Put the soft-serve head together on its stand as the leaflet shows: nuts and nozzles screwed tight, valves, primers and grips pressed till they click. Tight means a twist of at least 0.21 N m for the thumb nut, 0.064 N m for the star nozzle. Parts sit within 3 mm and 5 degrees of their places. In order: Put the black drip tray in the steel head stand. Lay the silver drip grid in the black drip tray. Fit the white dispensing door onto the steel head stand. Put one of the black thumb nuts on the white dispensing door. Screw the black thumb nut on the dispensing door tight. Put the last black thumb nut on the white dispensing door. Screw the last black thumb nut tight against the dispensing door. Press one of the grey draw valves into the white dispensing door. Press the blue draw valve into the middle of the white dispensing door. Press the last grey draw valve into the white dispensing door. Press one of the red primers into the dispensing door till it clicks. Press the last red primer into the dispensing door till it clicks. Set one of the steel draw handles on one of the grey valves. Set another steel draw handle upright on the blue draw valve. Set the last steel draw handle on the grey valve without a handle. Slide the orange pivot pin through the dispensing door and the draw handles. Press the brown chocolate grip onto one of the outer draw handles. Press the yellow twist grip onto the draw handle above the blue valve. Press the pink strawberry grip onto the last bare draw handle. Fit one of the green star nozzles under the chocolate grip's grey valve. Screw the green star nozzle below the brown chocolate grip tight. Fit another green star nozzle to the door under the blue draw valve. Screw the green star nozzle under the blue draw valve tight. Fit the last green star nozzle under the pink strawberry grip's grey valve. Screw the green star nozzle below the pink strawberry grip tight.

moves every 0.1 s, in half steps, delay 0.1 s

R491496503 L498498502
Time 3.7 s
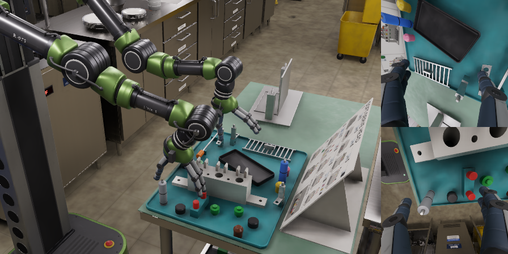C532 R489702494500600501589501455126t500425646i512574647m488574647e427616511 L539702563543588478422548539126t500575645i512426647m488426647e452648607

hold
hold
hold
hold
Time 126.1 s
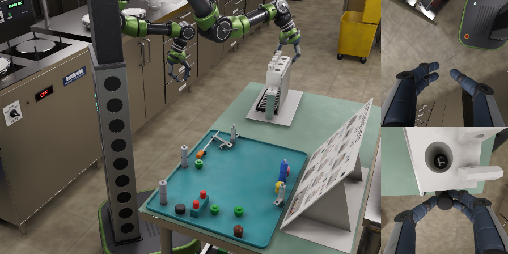C532 R603685684498600500408498538020t500480645i512515646m488520646e520631637 L486721722519598507408520467020t500519645i512482647m488482647e414641697

R498496500498524500500
R498496500498524500500
R498498500500522500500
R498498498500522500500
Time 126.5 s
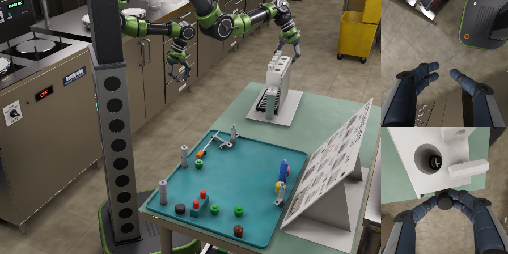C532 R603685684497600499414498551020t500480645i512515646m488520646e522629638 L486721723519598507408520467020t500519645i512482647m488482647e414641697

R498498498500518500500
R498498498500514500500
R498498500500510500500
R498498500500508500500
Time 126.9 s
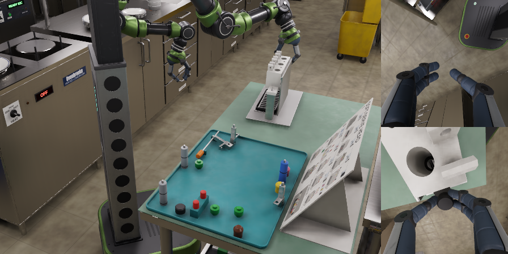C532 R603685684497600500419498559020t500480645i512515646m488520646e523628640 L486721723519598507408520467020t500519645i512482647m488482647e414641697

R500498500498508500500
R500498498498508498500
hold
R500498498500504500500
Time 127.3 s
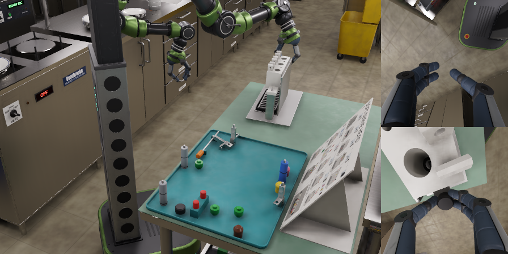C532 R603685684497600500421498562020t500481645i512515646m488520646e524627640 L486721723519598507408520467020t500519645i512482647m488482647e414641697

hold
hold
hold
R498498500500510498500m500482493
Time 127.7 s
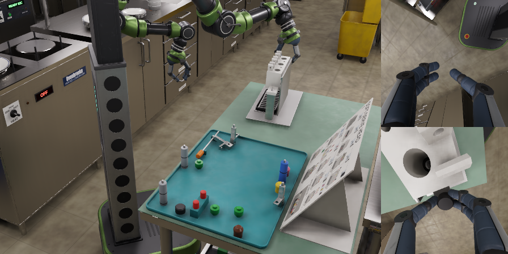C532 R603685684497600500422498562020t500481645i512515646m488520646e524627640 L486721723519598507408520467020t500519645i512482647m488482647e414641697

R498498500500518498500
R498498500500524500500
R498498500500526500500
hold
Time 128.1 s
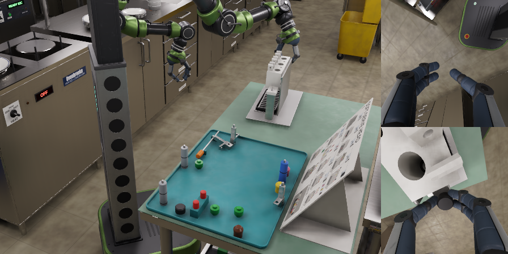C532 R603685684497600500428498569020t500480645i512515646m488520646e525626641 L486721723519598507408520467020t500519645i512482647m488482647e414641697

hold
hold
R500498500498504500500
hold
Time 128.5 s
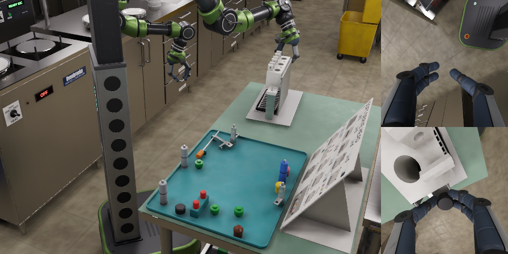C532 R603685684497600500432498573020t500481645i512515646m488520646e526626642 L486721723519598507408520467020t500519645i512482647m488482647e414641697

hold
hold
R500498500500508500500
R500498500500516500500
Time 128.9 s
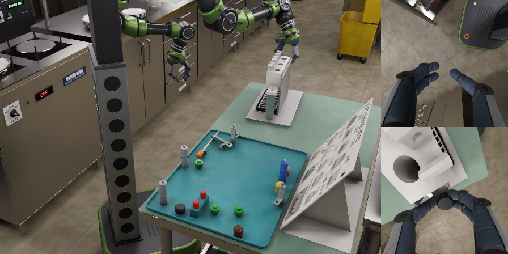C532 R603685684497600499433498574020t500481645i512515646m488520646e526625642 L486721723519598507408520467020t500519645i512482647m488482647e414641697

R500498500500522500500
R500498500500522498500
R500498500500516498500
hold
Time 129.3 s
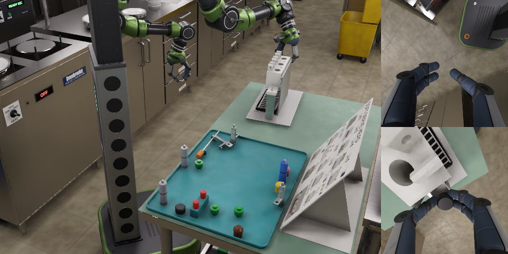C532 R603685684497600500440498580020t500480645i512515646m488520646e527623643 L486721723519598507408520467020t500519645i512482647m488482647e414641697

hold
R500498498500506498500
hold
hold
hold
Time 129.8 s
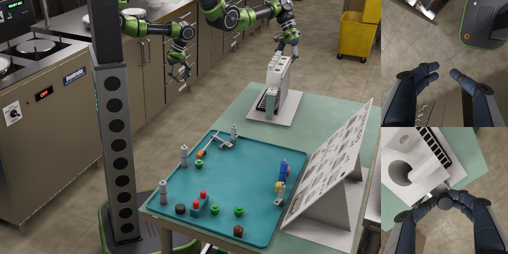C532 R603685684496600499441498581020t500481645i512515646m488520646e528623644 L486721723519598507408520467020t500519645i512482647m488482647e414641697

R500498500502498498500t500510496i500493497m500491497
R500496500503488496500t500501500i500499500m500499500
R500496500503478496500t500499500i500501500m500501500
R502498500503470496500t500498500i500503500m500503500
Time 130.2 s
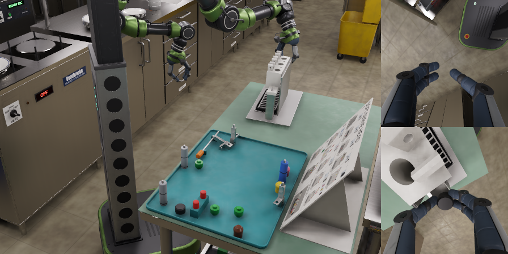C532 R603685684496600500437498578022t500479645i512516646m488521646e527623644 L486721723519598507408520467020t500519645i512482647m488482647e414641697

R502498500502464498500t500497500i500503500m500503500
R502498500502460498500
R500498500500458498500m500501500
R500498500500458498500t500500499m500499500
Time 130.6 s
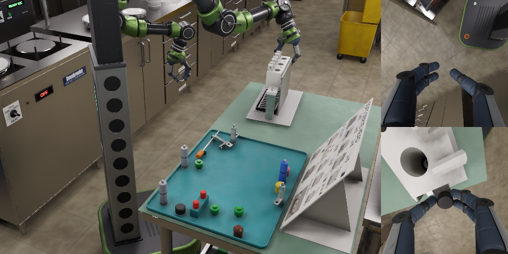C532 R603685685497600500422498563028t500476645i512520647m488524646e525627641 L486721723519598507408520467020t500519645i512482647m488482647e414641697

R498498498500458498500t500501500i500500499
R498498498502460498500t500501500
R500498498502460498500i500499499
R500498498502460498500
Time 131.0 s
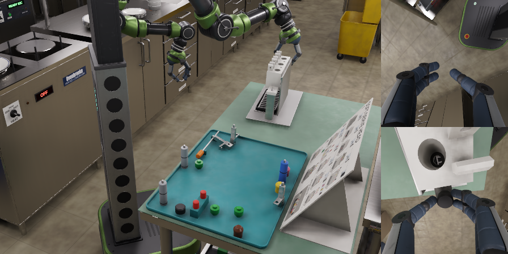C532 R603685685498600500409498542028t500477645i512520646m488523646e522630638 L486721723519598507408520467020t500519645i512482647m488482647e414641697

R500498498502460498500
R501498496502462498500
R500498498502468498500i500498500
R500498498500474500500i500497500
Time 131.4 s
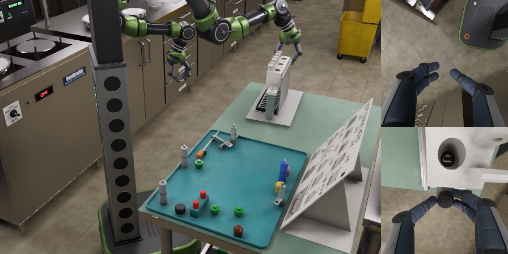C532 R604685685499600500402499520028t500477645i512521646m488523646e519632635 L486721723519598507408520467020t500519645i512482647m488482647e414641697

R500498498500484500500
Ri500496499
hold
Ri500495499
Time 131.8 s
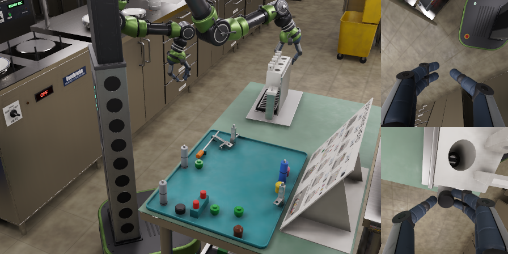C532 R604685685499600500401499510028t500477645i512521647m488523646e519633634 L486721723519598507408520467020t500519645i512482647m488482647e414641697

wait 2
Rt500504501i500499500m500496501
Ri500501500m500496500
Rt500504500m500499500
Rt500501499i500498499m500498499
R498500498t500508496i500491497m500491497
Rt500516493i500484495m500484495
Rt500521490i500481493m500480493
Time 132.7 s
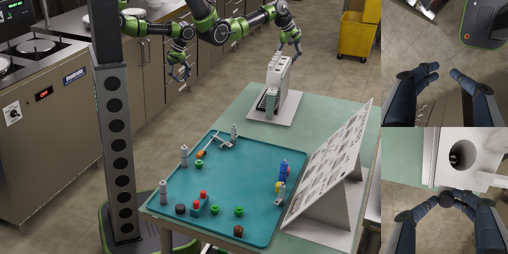C532 R604685685499600500401499510023t500481645i512521646m488522647e519633634 L486721723519598507408520467020t500519645i512482647m488482647e414641697

Rt500520491i500482494
Ri500483494
hold
R498498498500504500500
R498498498500512500500
R498498498500518500500
R498498498500522498500
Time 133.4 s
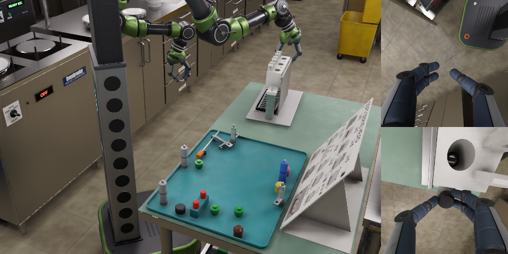C532 R604685685498600500401498514021t500482644i512519646m488521646e519633634 L486721723519598507408520467020t500519645i512482647m488482647e414641697

R498498498500522498500
R498498498500522500500
R498498500500520500500
R498498500500516500500
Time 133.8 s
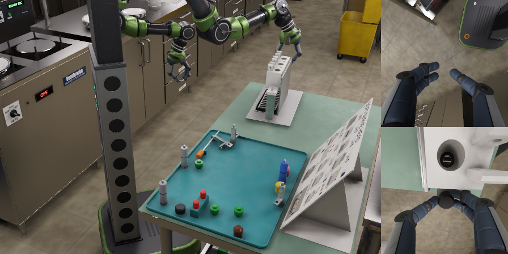C532 R604685685498600501403498526021t500482644i512518646m488521646e519632635 L486721723519598507408520467020t500519645i512482647m488482647e414641697

R500498500498512500500
R500498500500510500500
R500498502500508500500
R500498502500508498500
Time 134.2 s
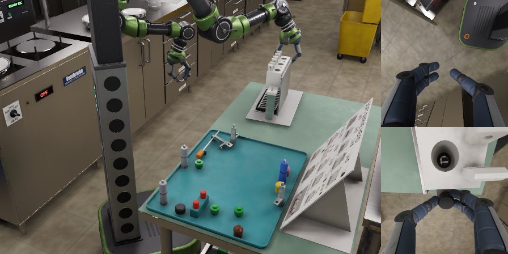C532 R604685684498600500405498532020t500482644i512518646m488521646e520631636 L486721722519598507408520467020t500519645i512482647m488482647e414641697

R500498502500508498500
R498498500500498500500
hold
hold
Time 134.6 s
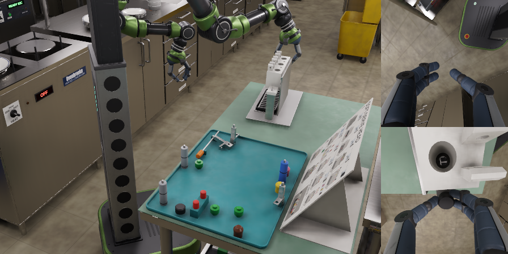C532 R604685684498600500406498534020t500482644i512518646m488521646e520631636 L486721722519598507408520467020t500519645i512482647m488482647e414641697

hold
hold
R498498500500510500500
R498498500500520500500
R498498500500526500500
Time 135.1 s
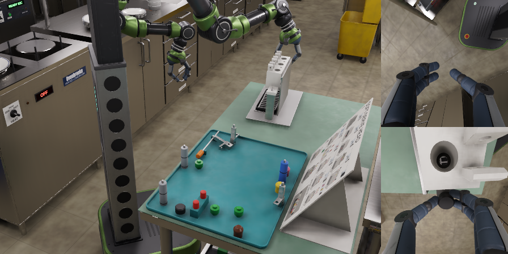C532 R604685684498600500406498534020t500482644i512517646m488521646e520631636 L486721723519598507408520467020t500519645i512482647m488482647e414641697

R498498500500526500500
R498498502500520500500t500519492i500487495m500480492
hold
R500498502
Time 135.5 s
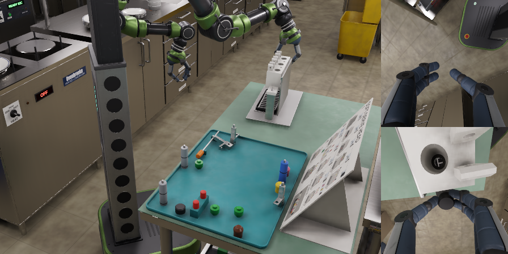C532 R603685684498600500411498546020t500482644i512517646m488522647e522630638 L486721722519598507408520467020t500519645i512482647m488482647e414641697

hold
hold
R498498500500500500500
hold
hold
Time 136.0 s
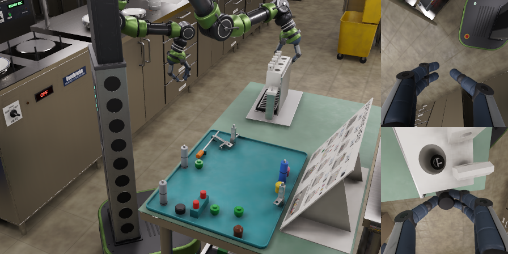C532 R603685684498600500412498547020t500482644i512517646m488522646e522630638 L486721722519598507408520467020t500519645i512482647m488482647e414641697

hold
R498498500500500500500
hold
hold
hold
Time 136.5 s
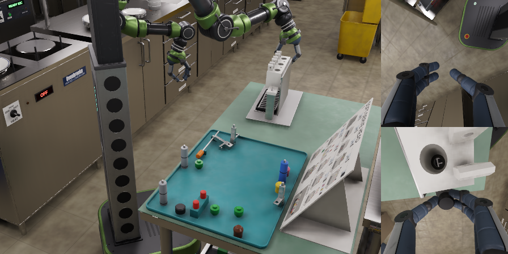C532 R603685684497600500411498545020t500482644i512517646m488522646e522630638 L486721723519598507408520467020t500519645i512482647m488482647e414641697

Rt500513495i500491497m500485495
Rt500504499i500497499m500495499
Rt500499500i500501500m500501500
Rt500498500i500502500m500502500
Rt500497500i500503500m500503500
Rt500496500i500505500m500504500
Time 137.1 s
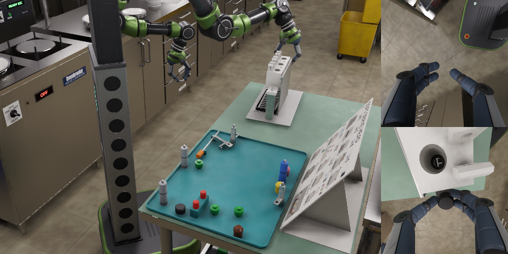C532 R603685684498600500411498546025t500479644i512519646m488524647e522630638 L486721723519598507408520467020t500519645i512482647m488482647e414641697

Rt500491501i500510500m500506500
Rt500493501m500504500
Rt500495501
Ri500502500
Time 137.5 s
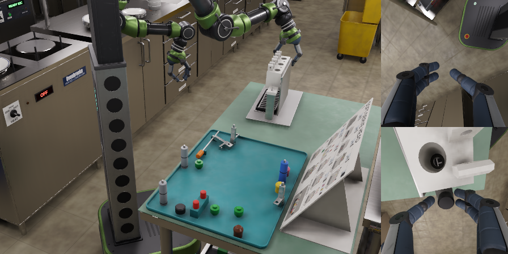C532 R603685684498600500411498546040t500472645i512528646m488529647e522630638 L486721723519598507408520467020t500519645i512482647m488482647e414641697

R498496498t500499500
R498484498500502498500t500499500
R498466498
R497442495
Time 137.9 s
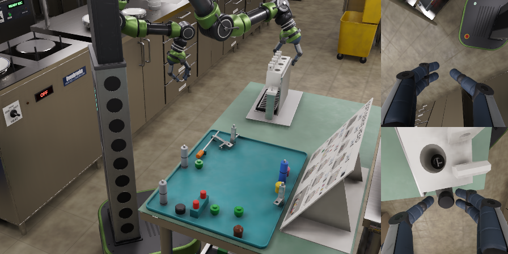C532 R604684684498600500412498547042t500470645i512529646m488529647e522630638 L486721723519598507408520467020t500519645i512482647m488482647e414641697

R496418491
R490394478500502500500
R482382462500504500500
R474386440500512502500
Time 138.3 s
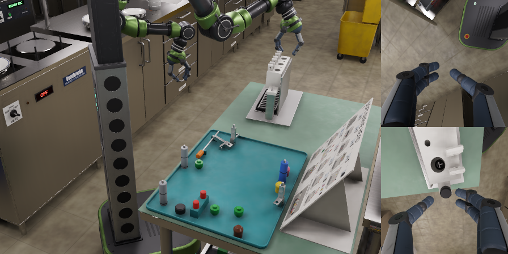C532 R603669682499600500412499547042t500470645i512529646m488529647e521630637 L486721723519598507408520467020t500519645i512482647m488482647e414641697

R466402419500518502500
R462428396500524502500
R459454379500526502500
R457478368500528502500
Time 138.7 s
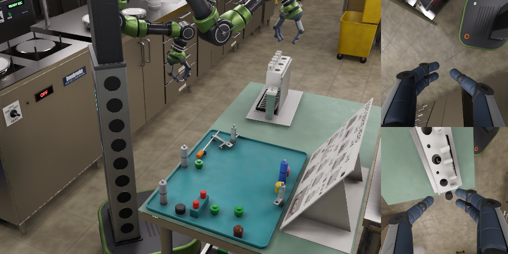C532 R598654669499600501417498556042t500470645i512529646m488529647e520633633 L486721723519598506408520467020t500519645i512482647m488482647e414641697

R455496364500528500500
R458506360498530500500
R462512361498530502500
R462516361498530502500
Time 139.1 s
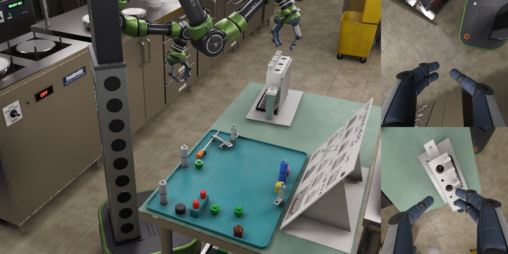C532 R591653646499600502428498569042t500470645i512529646m488529647e514639623 L486721722519598507408520467020t500519645i512482647m488482647e414641697

R462520363500530502500
R461524365500528500500
R461526367500528500500
R457526368498526500500
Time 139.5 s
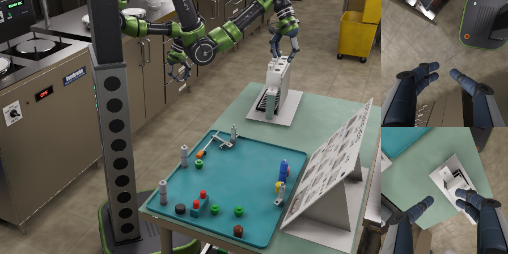C532 R585656622499600502441497581042t500470645i512529646m488529647e506643613 L486721722519598507408520467020t500519645i512482647m488482647e414641697

R454526370498526502500
R450528369498526502500
R448532369498526500500
R448532373498526500500
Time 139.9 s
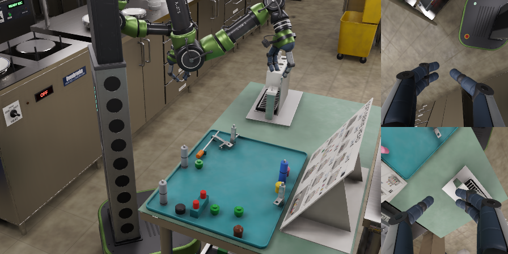C532 R578661600499600502454497589042t500470645i512529646m488529647e497646606 L486721722519598507408520467020t500519645i512482647m488482647e414641697

R447530375498524500500
R445530378498524500500
R440530380498522500500
R434532382498524500500
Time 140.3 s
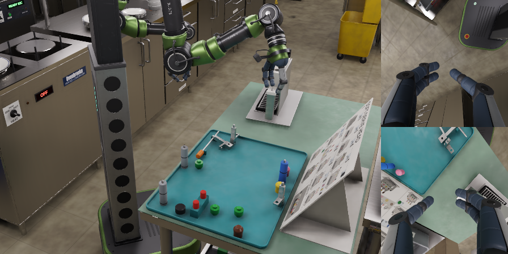C532 R569666578499600503468497595042t500470645i512529646m488529647e487647602 L486721722519598507408520467020t500519645i512482647m488482647e414641697

R429534384498524500500
R425534385498524500500
R421534386498522500500
R416532389498522500500
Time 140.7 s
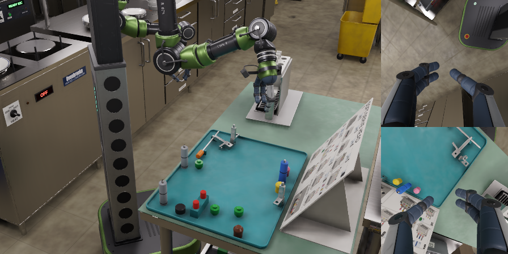C532 R558672558500600503481497598042t500470645i512529646m488529647e480648603 L486721722519598507408520467020t500519645i512482647m488482647e414641697

R414534393498522502500
R413532397498524502500
R410534399498524502500
R408536400498524500500
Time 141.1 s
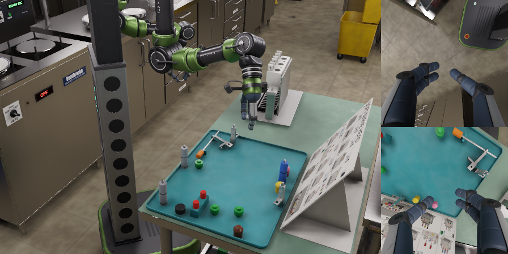C532 R543678540500600503495497600042t500470645i512529646m488529647e477648605 L486721722519598507408520467020t500519645i512482647m488482647e414641697

R406540400498524500500
R406542402498524500500
R406542402498526502500
R405542406498526502500
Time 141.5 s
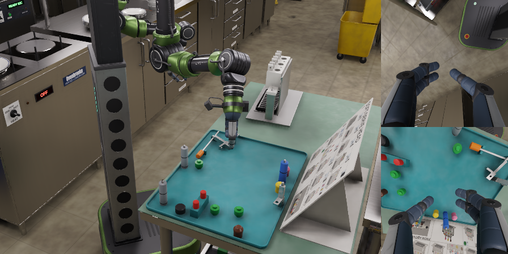C532 R528685523501600503509497600042t500470645i512529646m488529647e477648605 L486721722519598507408520467020t500519645i512482647m488482647e414641697

R405544408498526502500
R405548408498526502500
R404552410500526502500
R405556408500526502500
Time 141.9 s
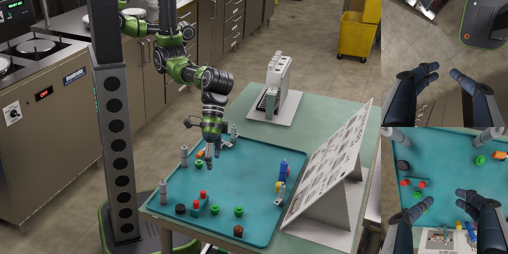C532 R512693507501600503524497597042t500470645i512529646m488529647e480648601 L486721722519598507408520467020t500519645i512482647m488482647e414641697

R408558410498526500500
R418558414498524500500
R431556423498520502500
R448552438498514502500
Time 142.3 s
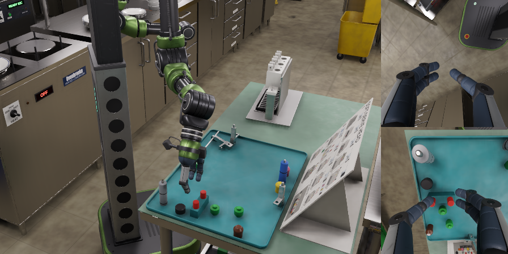C532 R497703491502600503538497592042t500470645i512529646m488529647e482647591 L486721722519598507408520467020t500519645i512482647m488482647e414641697

R465544455498510502500
R482528474
R492512490
hold
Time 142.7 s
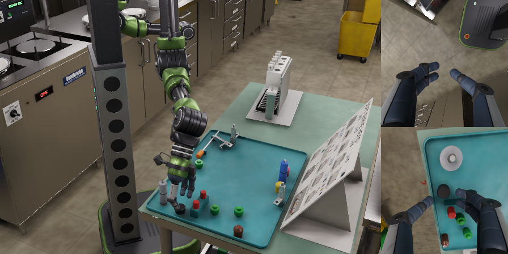C532 R491710484501600503544497590042t500470645i512529646m488529647e482646583 L486721722519598507408520467020t500519645i512482647m488482647e414641697

hold
hold
hold
hold
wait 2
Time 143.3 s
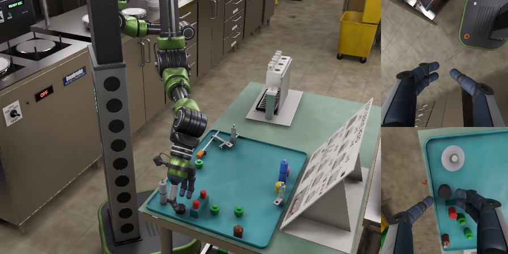C532 R491710484501600502544498590042t500470645i512529646m488529647e482645583 L486721722519598507408520467020t500519645i512482647m488482647e414641697

hold
hold
R499498504
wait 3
R500510502
R498522502
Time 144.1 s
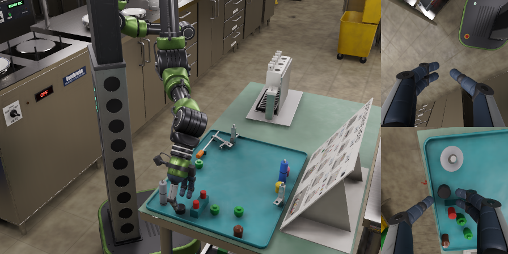C532 R491710484501600502544498590042t500470645i512529646m488529647e482646583 L486721722519598507408520467020t500519645i512482647m488482647e414641697

R496534501
R496540501
R495536503
R497526504500500500500
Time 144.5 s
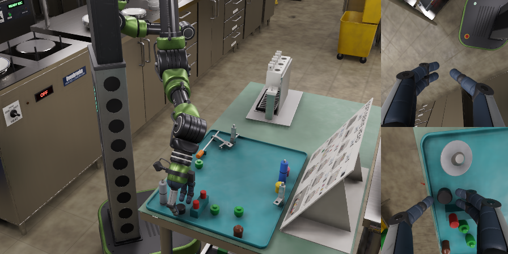C532 R490716484501600502544498590042t500470645i512529646m488529647e482645583 L486721722519598507408520467020t500519645i512482647m488482647e414641697

hold
R499512504
Rt500498501
hold
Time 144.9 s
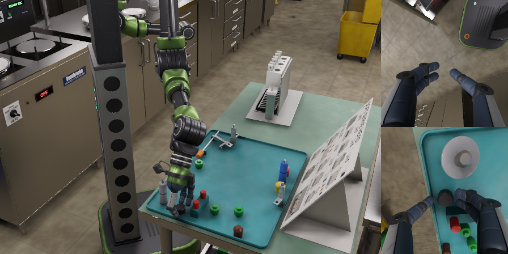C532 R490717484501600501544499590040t500472645i512529646m488529647e482645582 L486721723519598507408520467020t500519645i512482647m488482647e414641697

Rt500497501
hold
R499510506t500503501i500496501m500495500
hold
Rt500504501i500496500m500495500
Rt500504501i500494500m500495500
